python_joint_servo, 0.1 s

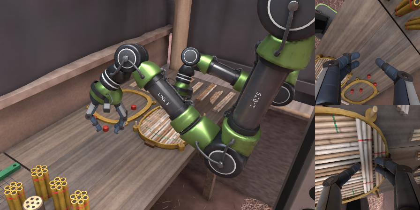R joints -4 -10 116 28 -98 105, 397 -174 35, 0 -20 -98, -10 -97 20, 33, tips 0 -25 145, 12 25 146, -12 24 146. L joints -5 3 125 -22 -93 -152, 492 223 168, 0 0 -100, 87 50 0, 36, tips 0 27 145, 12 -26 147, -12 -26 146. Torso joints 645. Base. Camera 91 787 675, 34 -78 -53, -90 -43 5
right.servo_j([-0.075, -0.183, 2.030, 0.488, -1.710, 1.840])
right.gripper.move(0.033)
right.move_thumb(0.000, -0.025, 0.145)
right.move_index(0.012, 0.025, 0.146)
right.move_middle(-0.012, 0.024, 0.146)
left.servo_j([-0.093, 0.047, 2.174, -0.380, -1.615, -2.661])
left.gripper.move(0.036)
left.move_thumb(0.000, 0.027, 0.145)
left.move_index(0.012, -0.026, 0.147)
left.move_middle(-0.012, -0.026, 0.146)
torso.move(0.645)
base.move(0.000, 0.000, 0.000)

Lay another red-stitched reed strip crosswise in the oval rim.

right.servo_j([-0.069, -0.183, 2.028, 0.488, -1.712, 1.834])
right.gripper.move(0.036)
right.move_thumb(0.000, -0.026, 0.145)
right.move_middle(-0.012, 0.028, 0.147)
left.move_thumb(0.000, 0.026, 0.145)
left.move_middle(-0.012, -0.027, 0.147)
